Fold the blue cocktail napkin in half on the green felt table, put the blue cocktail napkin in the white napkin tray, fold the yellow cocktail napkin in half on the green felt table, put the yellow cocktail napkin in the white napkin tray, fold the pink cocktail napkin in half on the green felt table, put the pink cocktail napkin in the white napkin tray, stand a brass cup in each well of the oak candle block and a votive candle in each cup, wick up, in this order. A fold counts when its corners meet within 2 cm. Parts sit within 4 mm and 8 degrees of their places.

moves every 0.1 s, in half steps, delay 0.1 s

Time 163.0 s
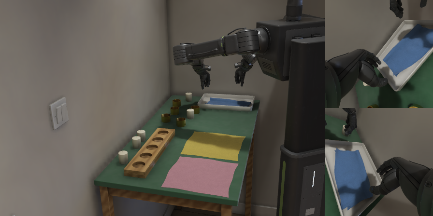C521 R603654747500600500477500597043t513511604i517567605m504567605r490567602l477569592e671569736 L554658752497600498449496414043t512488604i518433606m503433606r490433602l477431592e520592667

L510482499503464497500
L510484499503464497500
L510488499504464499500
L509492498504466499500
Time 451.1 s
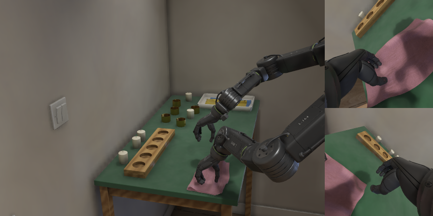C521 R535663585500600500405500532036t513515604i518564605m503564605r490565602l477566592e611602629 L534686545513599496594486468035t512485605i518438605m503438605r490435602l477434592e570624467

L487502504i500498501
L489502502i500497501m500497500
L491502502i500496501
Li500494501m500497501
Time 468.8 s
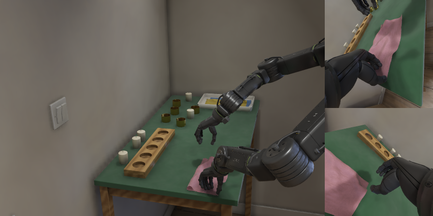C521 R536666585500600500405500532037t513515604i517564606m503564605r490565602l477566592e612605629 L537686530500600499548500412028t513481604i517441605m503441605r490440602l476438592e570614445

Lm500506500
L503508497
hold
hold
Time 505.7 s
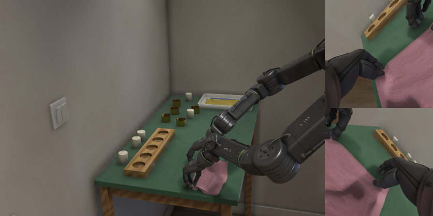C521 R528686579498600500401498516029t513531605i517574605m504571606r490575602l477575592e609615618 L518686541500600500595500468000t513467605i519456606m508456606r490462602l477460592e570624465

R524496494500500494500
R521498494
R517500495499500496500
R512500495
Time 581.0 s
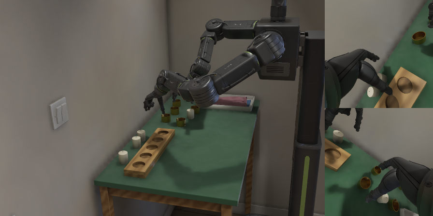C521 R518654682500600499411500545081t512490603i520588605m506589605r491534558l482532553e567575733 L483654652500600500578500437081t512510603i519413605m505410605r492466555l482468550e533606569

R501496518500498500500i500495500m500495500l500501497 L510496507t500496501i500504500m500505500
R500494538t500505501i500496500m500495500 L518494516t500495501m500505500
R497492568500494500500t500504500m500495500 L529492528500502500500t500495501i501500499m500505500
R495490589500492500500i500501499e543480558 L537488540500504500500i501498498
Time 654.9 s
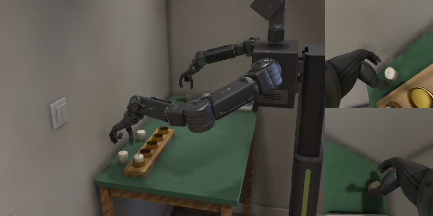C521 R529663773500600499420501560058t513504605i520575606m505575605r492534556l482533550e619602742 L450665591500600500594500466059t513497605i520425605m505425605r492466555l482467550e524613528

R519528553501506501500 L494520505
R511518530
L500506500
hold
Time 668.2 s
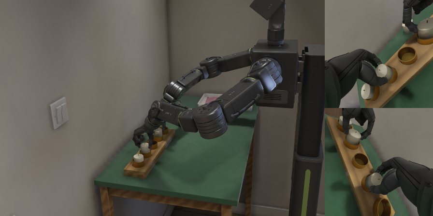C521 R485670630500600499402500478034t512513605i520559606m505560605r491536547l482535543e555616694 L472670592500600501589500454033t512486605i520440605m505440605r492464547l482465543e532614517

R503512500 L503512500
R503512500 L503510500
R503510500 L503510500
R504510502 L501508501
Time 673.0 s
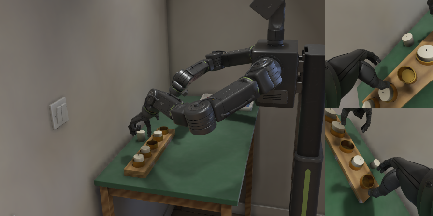C521 R496661651500600500400500491058t512504605i520574605m505575606r492534555l482533550e566612714 L469662606501600500589499455059t513497605i520425605m505425605r492467555l482467550e525615528

R554500594500518500500 L494498568
R554500594499518499500 L496498566500502500500
R554500594499520499500e571488557 L496498566
R556502593501520499500 L496500564
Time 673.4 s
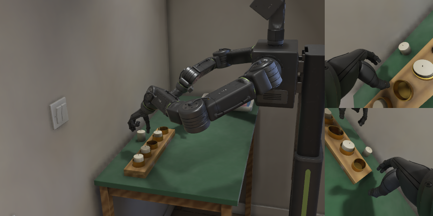C521 R504661666499600500400499501058t512504605i520574605m505575606r492534555l482533550e577611724 L467662617500600500589500454059t513497605i520425605m505425605r492467555l482467550e521617537

R554502591501520499500 L496500564501502501500
R554502591501518499500 L496500564e482500560
R554500591500518500500 L497500565501502501500
R554500591500520500500 L497500562
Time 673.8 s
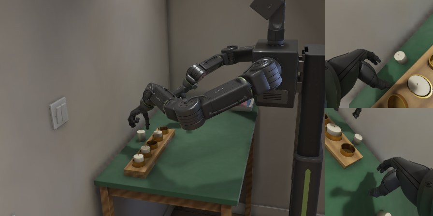C521 R513662682500600500401500512058t512504605i520574605m505575606r492534555l482533550e590610733 L466663627501600500588499453059t513497605i520425605m505425605r492467555l482467550e518618547

R554502591500520500500 L499500561500502500500
R553502593501520499500 L499502558
R549508586501518499500 L498508554
R543518577501516499500 L498518545
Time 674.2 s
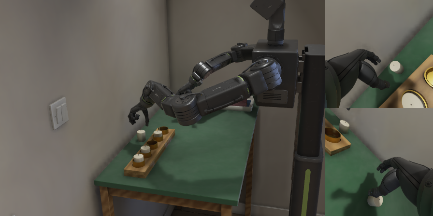C521 R522662697500600500403500523058t512504605i520574605m505575606r492534555l482533550e604608739 L465663638501600500588499452059t513497605i520425605m505425605r492467555l482467550e516618556

R536526562500512500500 L499524534
R526528546500510500500 L500526524
R519522529e520494504 L501520513
hold
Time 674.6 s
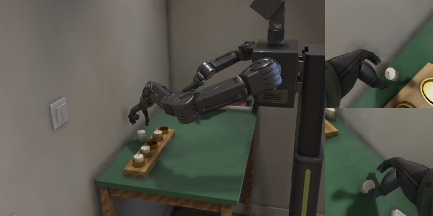C521 R528666709500600500405500531058t512504605i520574605m505575606r492534555l482533550e614607741 L465666645501600500588499452059t513497605i520425605m505425605r492467555l482467550e516620563

hold
L501500499
hold
hold
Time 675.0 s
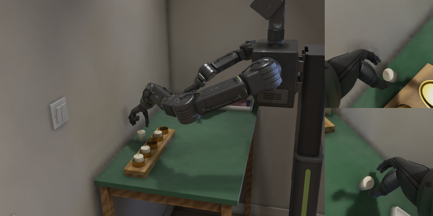C521 R529668710500600500405500532058t512504605i520574605m505575606r492534555l482533550e615606741 L465668646501600500588499452059t513497605i520425605m505425605r492467555l482467550e516621564

hold
hold
R500498497 L502498496
R500498494 L500498494
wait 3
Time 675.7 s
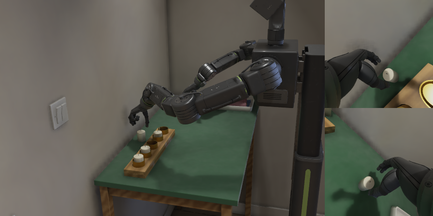C521 R529667710500600500405500532058t512504605i520574605m505575606r492534555l482533550e615606741 L465668645501600500588499452059t513497605i520425605m505425605r492467555l482467550e516621564

hold
R500504497 L501504499
R500512497 L501510499
R502520496 L501518499500500503500
R503528497 L502526496
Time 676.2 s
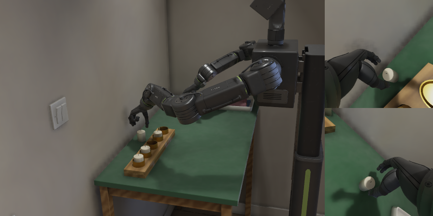C521 R528669710500600500405500532058t512504605i520574605m505575606r492534555l482533550e614606741 L465669645501600500588500452059t513497605i520425605m505425605r492467555l482467550e516621564

R503532497 L502530496
R503534497500502500500 L502532496
R501532499 L501530499
R500528497 L501528499
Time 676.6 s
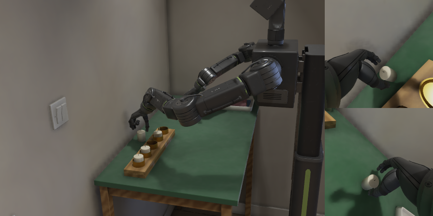C521 R529674710500600500405500532058t512504605i520574605m505575606r492534555l482533550e614608740 L465674645499600500588500452059t513497605i520425605m505425605r492467555l482467550e517623565

R500522497 L501522499
R503516497 L501518499
R503510497
R501504499
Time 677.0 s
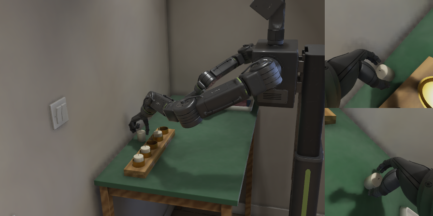C521 R529678710500600500406500533058t512504605i520574605m505575606r492534555l482533550e613610740 L465678645499600500588500452059t513497605i520425605m505425605r492467555l482467550e518625566

L503500497
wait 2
Rt500501500i500497500m500497500 Lt500498500i500502500m500503500
Rt500504500i500495500m500495500 Lt500496500i500504500m500505500
Lt500496500i500504500
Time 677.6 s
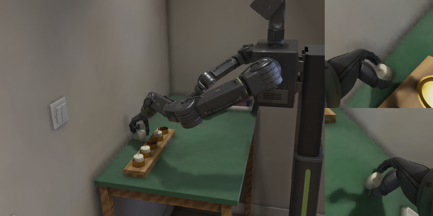C521 R529679710500600500406500533058t512504605i520574605m505575606r492534555l482533550e613611740 L465678645499600500588500452059t513496605i520426605m505425605r492467555l482467550e518625566

Rt500504500i500495500m500495500 Lt500496500i500505500m500505500
Rt500504500i500495500m500495500 Lt500496500i500505500m500505500
Ri500495500m500495500 Lt500496500i500505500m500505500
Rt500504500i500495500m500495500 Lt500496500i500505500m500505500
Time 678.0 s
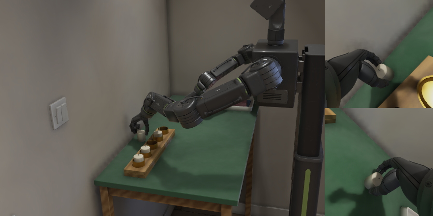C521 R529678710500600500406500533047t512509605i520567605m505568606r492534555l482533550e613611740 L465678645499600500588500452048t513492605i520432605m505432606r492467555l482467550e518625566

Rt500504500i500495500m500494500 Lt500496500i500505500m501505500
Rt500504500i500495500m500494500 Lt500496500i500505500m501505500
Rt500505500i500495500m500494500 Lt500496500i500506500m500505500
Rt500500499i500495500m500499500 Lt499500500i500506500m500506500
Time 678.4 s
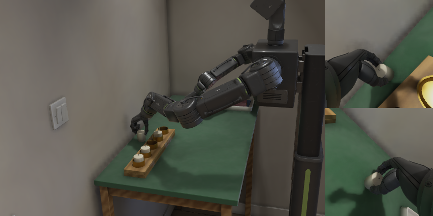C521 R529678710500600500406500533037t512512605i520562605m505562606r492534555l482533550e613611740 L465678645499600500588500452037t513487605i520438606m506438606r492467555l482467550e518625566

Rt500504500i500498500m500497499 Lt500497499i500502499m500502499
Rt501511498i499497499m500495498r500500498l500500498 Lt501490499i499503499m500503499r500500499l500500499
Rt501517497i499495498m500493497 Lt501483497i499504499m500504498r500500497l501500498
Rt501517497i499494498r500500497 Lt501483497i499506499m500506498
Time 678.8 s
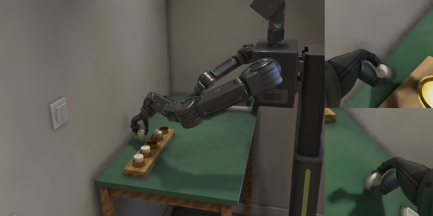C521 R528679710500600500406500533035t512513605i520560606m505560606r492534555l482533550e613611740 L465678645499600500588500452035t513487604i520440605m506440605r492467555l482467550e518625566

Rt501516497i499492498m500491497l500500498 Lt501483497i499509498m499508497l501500498
Rr500500498 Lt501485497m499509497r500500498l500500498
Rr500500498l501500498 Lr500500498
Lt501484497r500500498l500500498
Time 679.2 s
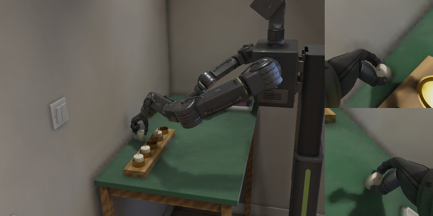C521 R529679710500600500406500533033t513514604i520560605m506560605r492534552l482533547e613611740 L465678645499600500588500452033t513485604i520439605m505440605r492467552l483467547e518625566

Rr500500498l500501498
Lr500500498l500499498
Rr500500498l500500498
hold
Rr500501498l500501498 Lr500499499l500499499
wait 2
R503484497 L501484499r499499499
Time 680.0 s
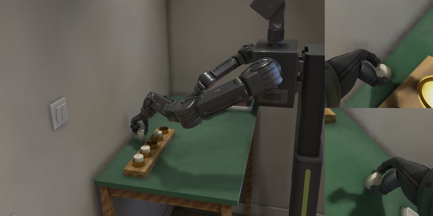C521 R529679710500600500406500533033t513514604i520560605m506560605r492535548l482535543e613611740 L465678645499600500588500452033t513485604i520440605m505440605r492466548l482465543e518625566

R502468496r500501499 L501468499
R500446494 L500446497e489472494
R498430491 L502432493
R491426478500496500500 L504426483501502499500
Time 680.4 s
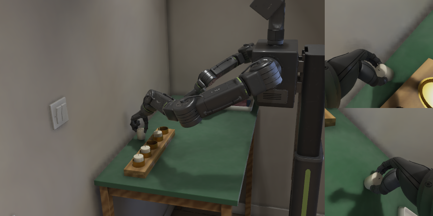C521 R528675710500600500406500533033t513514604i520560605m506560605r492535547l482535542e613609740 L465674645499600500588500452033t513486604i520440605m505440605r491465548l482465543e517624565

R480430464500492500500 L505430471
R470446446500486500500 L507442458
R462462435501484499500e438496489 L508458449499504499500
R458476430500484500500 L509474448
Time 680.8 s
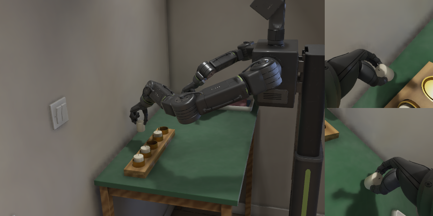C521 R526664705500600500404500529033t513514604i520560605m506560605r492535547l482535542e611607740 L465663642500600500587501451033t513486604i520440605m505440605r491465548l482465543e516619560

R456486426500484500500 L511486449500504500500
R456492426500484500500 L513492452501504499500
R456494426500484500500 L515494454
R456496426500484500500 L515496457
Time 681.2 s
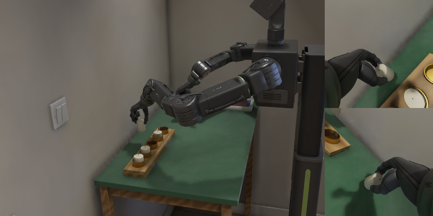C521 R518661694500600500402500520033t513514604i520558605m506560605r492535547l482535542e599607737 L467660634500600500586500449033t513486604i520440605m505440605r491465548l482465543e516618551

R456498426499484501500 L515496457500504500500
R455498425499484501500e431506463 L516498458
R455498425499484501500 L516496461
R456496426500484500500 L516496461499502499500
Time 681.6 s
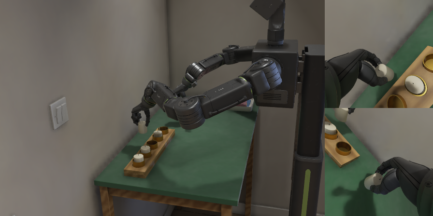C521 R511661682501600500401501511033t513514604i520558605m506560605r492535547l482535542e588609732 L469660627500600501585500448033t513486604i520440605m505440605r491465548l482465543e518617544

R456498426500484500500 L519496461499502499500
R456498426501484501500 L520498463
R458498425500484503500 L521498464500502500500
R459496426500484503500e443502449 L521498464500502500500
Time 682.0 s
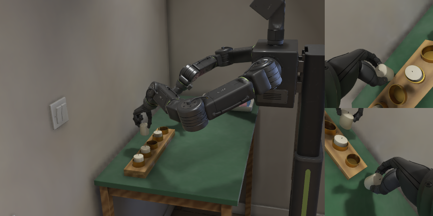C521 R503660670501600500400501502033t513514604i520558605m506560605r492535547l482535542e577610725 L471659621500600500585500447033t513486604i520440605m505440605r491465548l482465543e520616538

R461496425499486501500e444500448 L524498464e514488465
R465498432500486500500e450500448 L525500469
R470502438500488500500e458506452 L524504473
R478510450500490503500e469510460 L524512478
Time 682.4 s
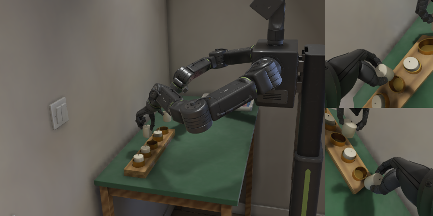C521 R496660657501600500400501494033t513514604i520558605m506560605r492535547l482535542e568610717 L475659615500600500584500446033t513486604i520440605m505440605r491465548l482465543e523615531

R485516460498492504500t500516497i500494499m499491498r499501500e477510469 L520520484
R490518471e484510477 L516524488500500497500
R494516481500496503500e489510483 L513520493t500484497m501507498r500499499
R498510489 L510512496
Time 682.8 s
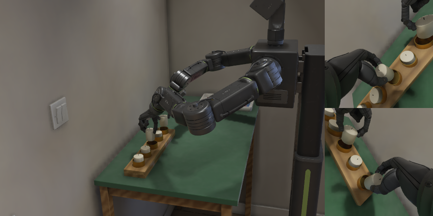C521 R492663650500600500401500489032t512514604i520558605m505560606r491536547l482535542e564612711 L478662611500600500584500446033t513486604i520440605m505440605r491465548l482465543e525616528

hold
hold
hold
hold
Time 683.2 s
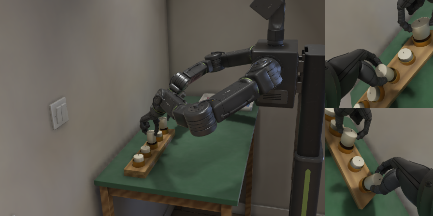C521 R491664648499600500401499487032t512514604i520558605m505560606r491536547l482535542e563613710 L479664611501600501584499446033t512485604i520440605m506440605r491464547l482465543e526616527

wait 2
R503498503 L503498503
R504498504
hold
R503498503 Lt502484497m499508498r500499500
hold
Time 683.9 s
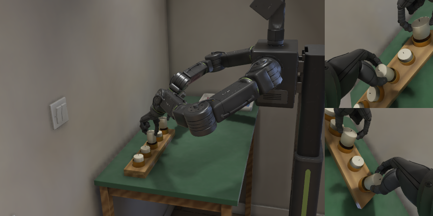C521 R491664649499600500401499487032t512514604i520558605m505560606r491536547l482535542e563613710 L479664611501600501584499446033t512485604i520440605m506440605r491464547l482465543e525616527

hold
R503500500
R501502499503500500500 L504502502
R503504497 L503504503
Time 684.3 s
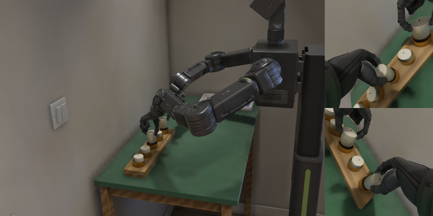C521 R491664649499600500401499487032t512514604i520558605m505560606r491536547l482535542e563613710 L478664611501600501584499446033t512485604i520440605m505440605r491464547l482465543e525616527

R502506496506500500500 L503508503
R502510496506500500500 L501510501
R503512497 L503512500
R503512497504500502500 L503512500
